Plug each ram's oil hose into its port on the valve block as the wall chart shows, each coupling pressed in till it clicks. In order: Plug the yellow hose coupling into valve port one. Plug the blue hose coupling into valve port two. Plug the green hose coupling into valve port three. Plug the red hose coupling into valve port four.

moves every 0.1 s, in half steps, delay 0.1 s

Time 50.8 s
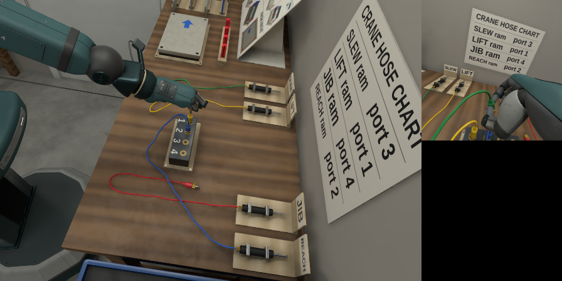C555 R505630362537585537589480459003t518534606i518559607m506545563e379557347

R493508453526528501500
R492516456526526501500
R493528465523522500500
R495538475519518500500t499504498
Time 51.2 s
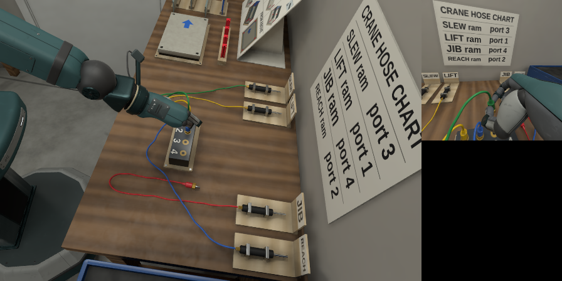C555 R504632353545577545578490439003t518534606i518559607m506545563e377557346

R499544487514512501500
R499546494512510500500
R501546497509508499500
R499544498507506500500
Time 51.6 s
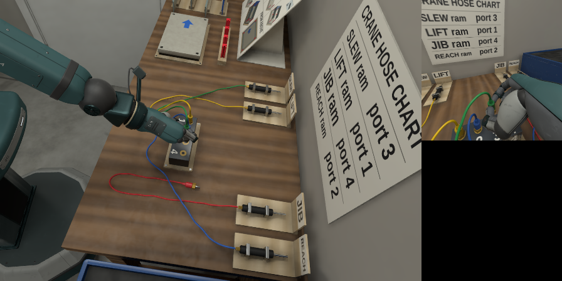C555 R504641351549572549573498431003t517534606i518559607m506545563e381558345

R500530500
R500516500
hold
hold
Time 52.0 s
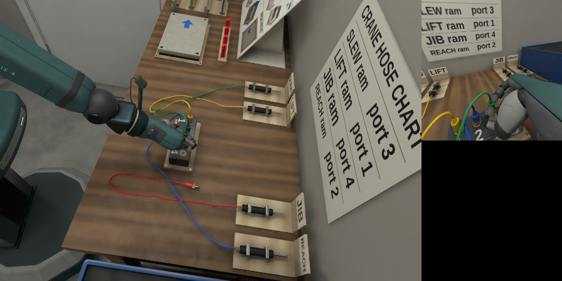C555 R504647351550570550571500430003t517534606i518559608m506545563e385559345

hold
R499502498506504499500
R499504498510508497500
R499506498508504498500
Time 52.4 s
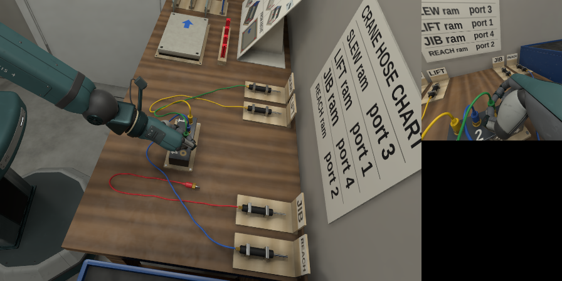C555 R504647351551569551570501428003t517534606i518559608m506545563e385559345

R500508500502502499500
R500510500
R500510500500500500500
R500510500t501505498
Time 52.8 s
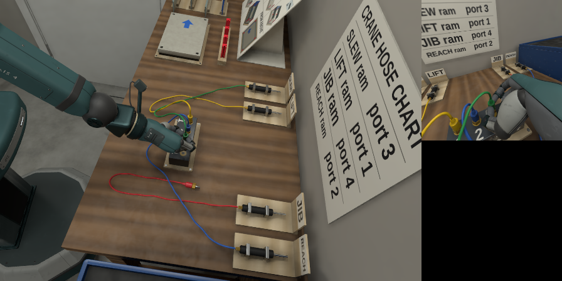C555 R504649351553567552569502428003t517534606i518559607m506545563e386559345

Rt501506498i501495498
Rt501507497i501494497
Ri501493497
Rt500508496i501492496
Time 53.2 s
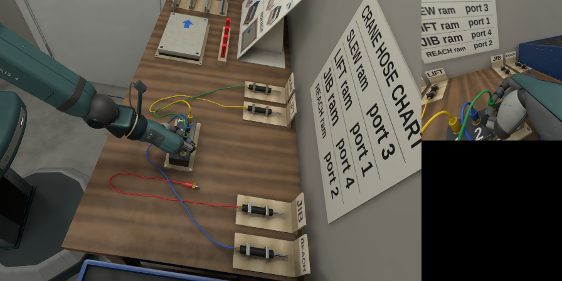C555 R504649351553567552569502428003t518534606i518559607m506545563e387560345

R498508501498498501500
R498514501496498500500
R498518501496496500500
R499520503497496502500
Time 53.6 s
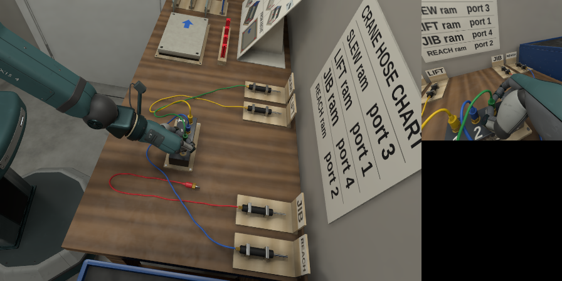C555 R504650351553568551570500428003t518535606i518559607m506545563e387560345

R499522503497496502500
R497526502497496502500
R497524502
R498520501499500503500
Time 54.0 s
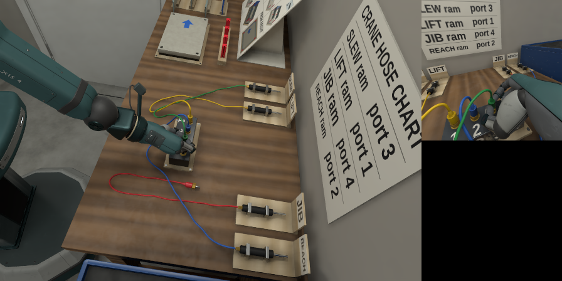C555 R504652351552569550571498430003t519535605i518560607m506545563e388560345

R498510501
R498502501
R500496500
R500492500
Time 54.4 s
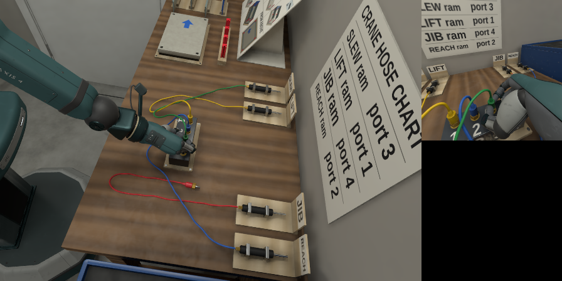C555 R504652351551570550571498430003t519535606i518559607m506545563e388560345

R500492500t499507497i501493497
Rt500508496
Rt501509495i502492496
hold
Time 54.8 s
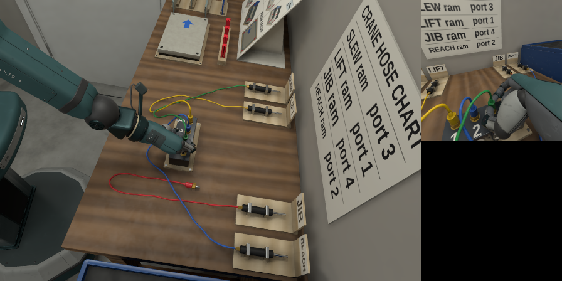C555 R504651351551570550571499430003t518534606i518559608m506545563e388560345

Rt501507497i501494497
Rt500502499i500498499
R500496500t500499500i499501500
Rt500496501i499504500
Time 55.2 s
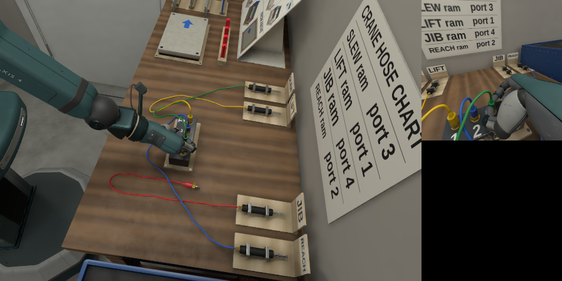C555 R504651351551570550571499430003t518534607i518559608m506545563e388560345

Rt500495501i499506500
Rt500494501i499506500m500499505
Rt500497499i500503500m500498507
Rm500498508
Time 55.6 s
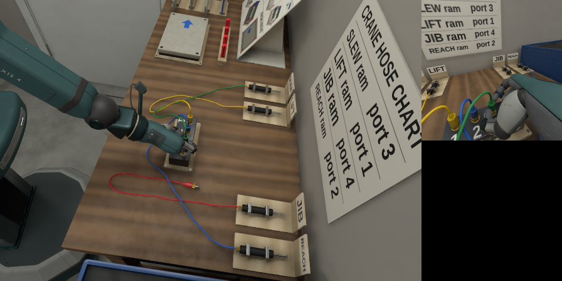C555 R504651351551570550571498430012t517528608i517565608m506544566e388560345

R496500498498500501500t500497499i500504500m500500506
R484490484494500501500m500501504
R471482471489498502500
R473480467480494502500
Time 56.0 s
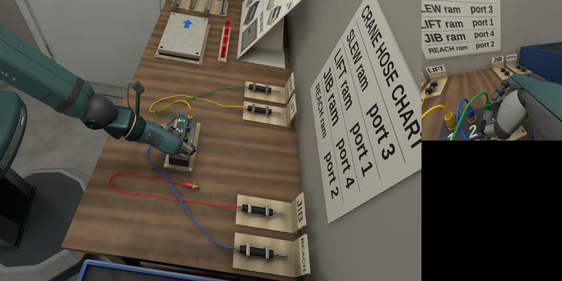C555 R502649349551571548571497430016t518525606i517569608m506543573e386559344

R485480467473488505500m500500501
R497486472469484507500
R506490478469482507500
R511492479469482507500
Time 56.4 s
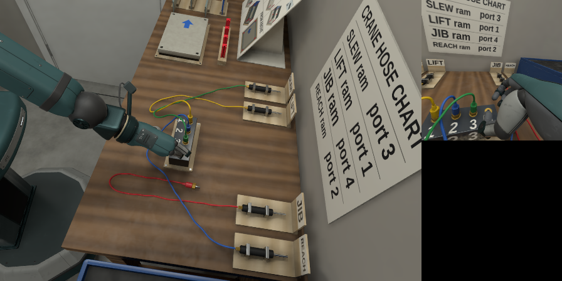C555 R499646342544582537578486439017t518525606i517569608m506543574e380557343

R509494480469480507500
R510492482469480507500
R510492482469480507500
R510494482470480508500
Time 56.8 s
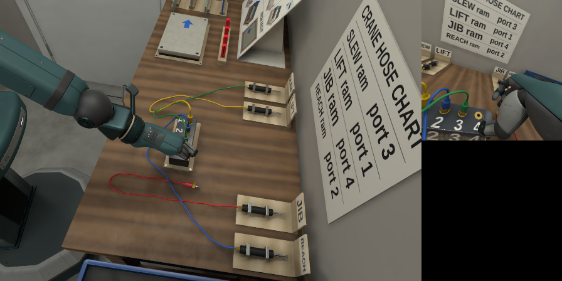C555 R501645337535591523587478456017t518525606i517569608m506543574e381558343

R510494482470480508500
R510492482469478507500
R509494483471478506500
R509494483472478507500
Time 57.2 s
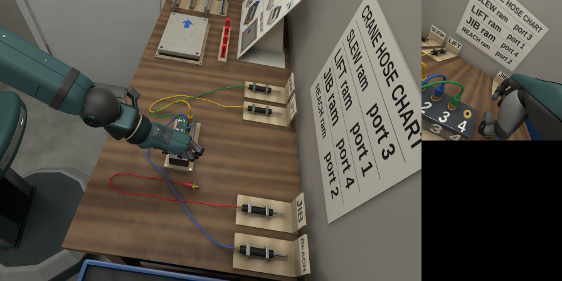C555 R503643333527596506594475477017t518525606i517569608m506543574e383558342

R510494482472478507500
R509494483472478507500
R509494483472478507500
R509496483472478507500
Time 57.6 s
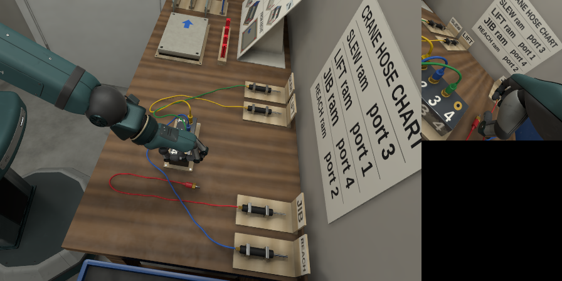C555 R504642329522597489598478498017t518525606i517569608m506543574e385559342

R509500483472476507500
R508502486472476507500
R508506486472476507500
R506510487474476506500
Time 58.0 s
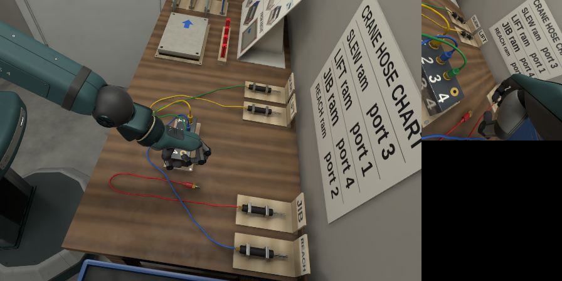C555 R506642325520594472597486520017t518525606i517569608m506543574e388560341

R505516488474476506500
R504522491474476506500
R505528492475476508500
R502540496475474508500
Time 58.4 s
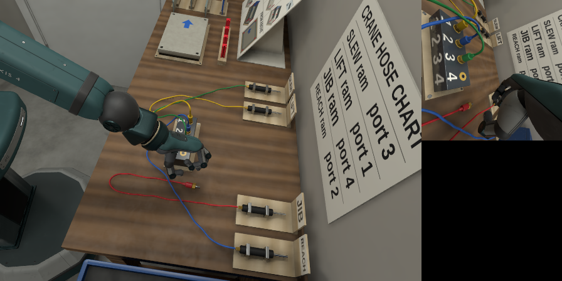C555 R507646322522588458592496540017t518525606i517569608m506543574e391562341

R502548499474474506500
R500552500475474505500
R498550501476476507500
R499532503486484504500
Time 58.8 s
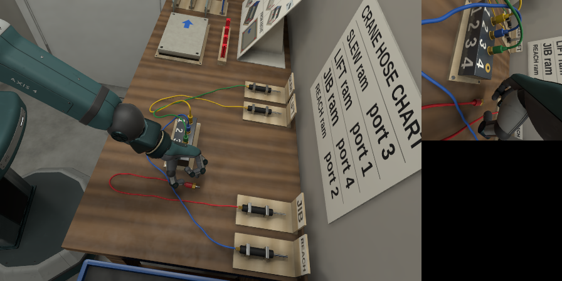C555 R508656321527580446582511556017t518525606i517569608m506543574e396564340

R501510502
hold
hold
R500512500501502502500
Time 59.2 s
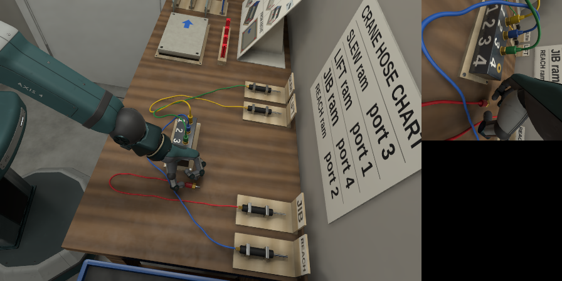C555 R508659321529578444579514560017t518525606i517569608m506543574e398565340

R499522498502502503500
R499518491497500499500
R498504485491496493500
R496498481488492491500
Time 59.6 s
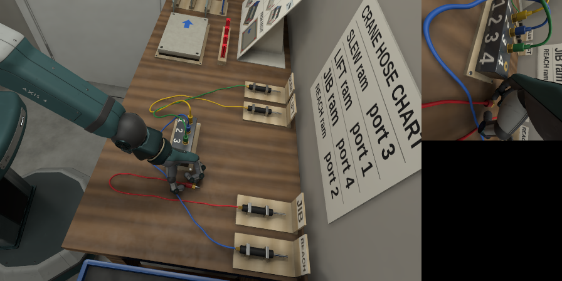C555 R508662320529577443579514560017t518525606i517569608m506543574e399566340

R497498479484490489500
R497502479482490490500
R495506480484492489500
R496506486489494493500
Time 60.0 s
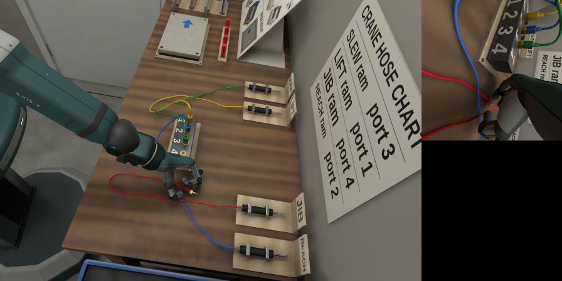C555 R507662315539568437576515563017t518525606i517570608m506543574e398565339

hold
R500500500500500500500
R500500500
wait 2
R497502502
